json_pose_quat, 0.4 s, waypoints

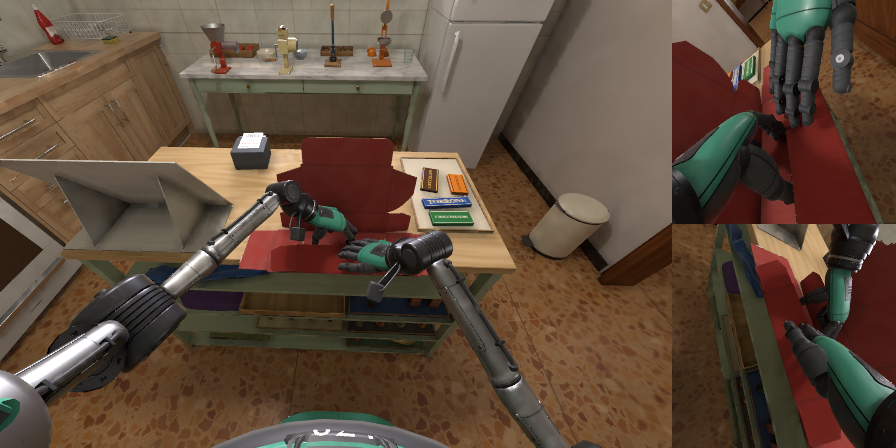R 411 -70 859, -1 -11 -99, 72 69 -8, 29, tips 55 104 74, 27 143 97, 7 152 103, -19 146 95, -41 124 84. L 532 28 837, 1 -1 -100, -24 97 -1, 78, tips 15 2 125, 24 -92 126, 6 -91 125, -10 -41 65, -21 -39 58. Base. Head 2 45. Camera 95 3 1394, 68 3 -73, 4 -100 0
{"right": {"position": [0.411, -0.070, 0.859], "rotation": [0.015, 0.390, 0.919, -0.052], "gripper": 0.029, "thumb": [0.055, 0.104, 0.074], "index": [0.027, 0.143, 0.097], "middle": [0.007, 0.152, 0.103], "ring": [-0.019, 0.146, 0.095], "little": [-0.041, 0.124, 0.084]}, "left": {"position": [0.532, 0.028, 0.837], "rotation": [0.007, -0.119, 0.993, -0.004], "gripper": 0.078, "thumb": [0.015, 0.002, 0.125], "index": [0.024, -0.092, 0.126], "middle": [0.006, -0.091, 0.125], "ring": [-0.010, -0.041, 0.065], "little": [-0.021, -0.039, 0.058]}, "base": [0.000, 0.000, 0.000], "head": [0.038, 0.785]}

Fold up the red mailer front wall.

{"right": {"position": [0.415, -0.070, 0.849], "rotation": [0.006, 0.390, 0.919, -0.062], "thumb": [0.055, 0.104, 0.075], "middle": [0.000, 0.152, 0.104], "ring": [-0.016, 0.144, 0.098], "little": [-0.040, 0.123, 0.084]}, "left": {"position": [0.530, 0.030, 0.821], "rotation": [0.002, -0.119, 0.993, 0.000], "gripper": 0.079, "thumb": [0.015, 0.000, 0.125], "index": [0.024, -0.093, 0.126], "middle": [0.006, -0.093, 0.126]}, "head": [0.035, 0.784]}
